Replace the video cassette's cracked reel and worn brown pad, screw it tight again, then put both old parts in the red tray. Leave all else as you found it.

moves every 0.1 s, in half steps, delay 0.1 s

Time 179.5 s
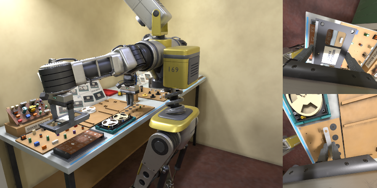C517 R480613560500600499416500554013e516522612 L412593461500600500416500554101e439529394

R501538506
R500534502
R500524500
hold
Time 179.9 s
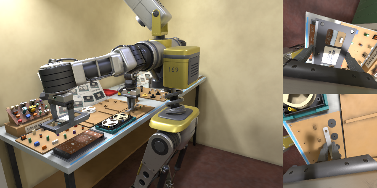C517 R480620561500600500416500554013e516528612 L412593460500600500416500554101e439529394

R500504500500500500514
R500504500500500500513
hold
hold
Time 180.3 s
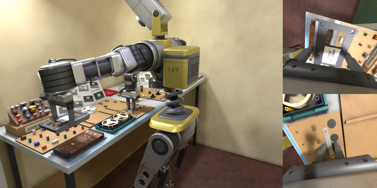C517 R480621561500600500416500554026e516528612 L412593460500600500416500554101e439529394

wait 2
R502488500
R500472500
R498458496
R497454488500500500518
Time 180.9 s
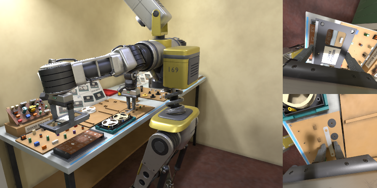C517 R480617561500600500416500554026e517525612 L412593461500600500416500554101e439529394

R488462466
R477474441500500500526
R471482424e427496457
R470486416500500500519e422498448
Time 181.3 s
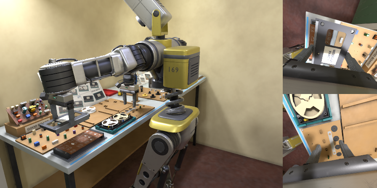C517 R477609552500600500416500554064e507523607 L412593460500600500416500554101e439529394

R470486414
R474486416500500500513
R476486429
R477490441498500500506
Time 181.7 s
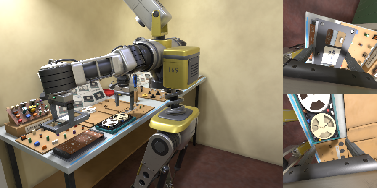C517 R471606533500600500416500554096e492524594 L412593460500600500416500554101e439529394

R483492458
R489494472
R495498487
R498500496
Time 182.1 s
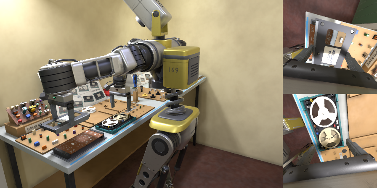C517 R467604525500600499416500554102e488524589 L412593461500600500416500554101e439529394

hold
hold
R498518502
R498534502
R498540502
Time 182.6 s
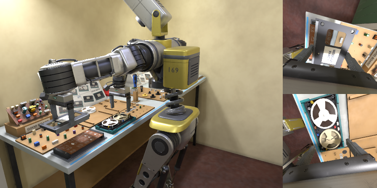C517 R467607525500600499416500554102e488527589 L412593460500600500416500554101e439529394

R498540500
R500534500
R500526500
R500514500
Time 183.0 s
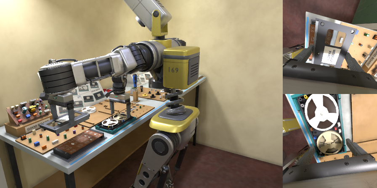C517 R467615525500600499416500554102e487532588 L412593460500600500416500554101e439529394

hold
hold
R502500500502500500478
hold
